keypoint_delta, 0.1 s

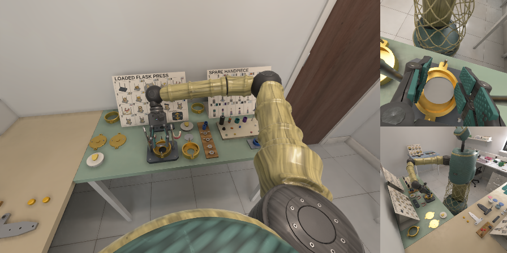R -143 562 466, 9 78 -62, -99 0 -15, 50. Base. Head -33 44. Camera 1433, 0 69 72, 100 0 0

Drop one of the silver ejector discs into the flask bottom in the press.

R500517500496501498505501500 B500500500 E501500
